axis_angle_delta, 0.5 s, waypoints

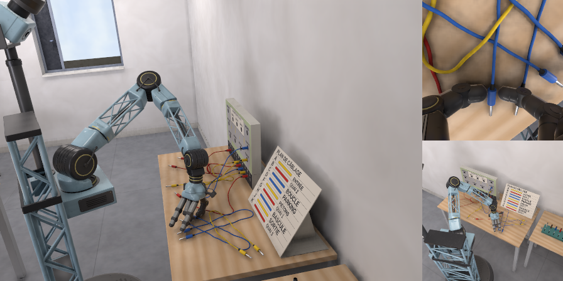R 467 -258 6, -14 -6 -99, -90 -40 15, 15, tips 0 -20 158, 30 125 157, 0 18 160, -30 125 157. Base. Camera -82 -1439 888, 45 81 -37, 86 -51 -7

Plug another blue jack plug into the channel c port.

position: 0.0 0.0 -0.1; rotation: -0.48 0.86 -0.15 0.1; gripper: 0.0; thumb: 0.0 0.3 -0.1; index: 0.0 -0.1 0.1; middle: 0.0 -0.8 -0.2; ring: 0.0 0.0 0.0
base: 0.0 0.0 0.0
